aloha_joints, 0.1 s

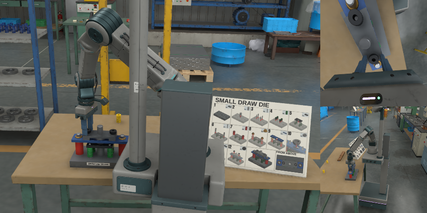R joints -96 44 -39 111 43 40 128, 254 435 143, 0 0 -100, -99 13 0, 39. Torso joints 615. Base. Camera -1068 -55 809, 92 13 -37, 15 -99 3
[-1.675, 0.775, -0.684, 1.938, 0.752, 0.705, 2.233, 0.36, 0.615, 0.000, 0.000, 0.000]

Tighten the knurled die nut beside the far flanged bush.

[-1.694, 0.746, -0.708, 1.943, 0.726, 0.728, 2.249, 0.36, 0.615, 0.000, 0.000, 0.001]
